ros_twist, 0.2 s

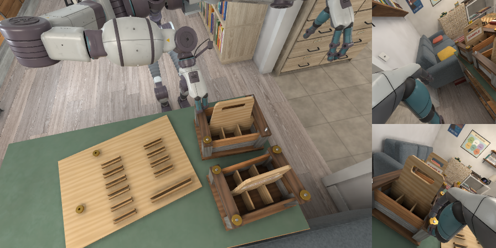R 671 5 914, 3 1 -100, 99 -13 2, 18, tips 22 38 152, 34 74 154, 8 77 154. L 680 499 1045, 0 1 -100, -100 -1 0, 119, tips 21 14 152, 30 -130 154, 6 -130 154. Camera 1088 -155 1523, -49 11 -86, 34 94 -7

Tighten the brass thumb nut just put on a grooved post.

right_twist: {linear: {x: -0.003, y: -0.003, z: -0.006}, angular: {x: -0.03, y: 0.03, z: -1.46}}
right_gripper: {position: 0.003}
right_thumb: {thumb_x: -0.006, thumb_y: -0.061, thumb_z: 0.029}
right_index: {index_x: 0.002, index_y: 0.030, index_z: 0.012}
right_middle: {middle_x: 0.003, middle_y: 0.040, middle_z: 0.022}
left_twist: {linear: {x: 0.000, y: -0.001, z: 0.000}, angular: {x: 0.00, y: 0.00, z: 0.00}}
left_gripper: {position: 0.119}
left_thumb: {thumb_x: 0.000, thumb_y: 0.000, thumb_z: 0.000}
left_index: {index_x: 0.000, index_y: 0.000, index_z: 0.000}
left_middle: {middle_x: 0.000, middle_y: 0.000, middle_z: 0.000}
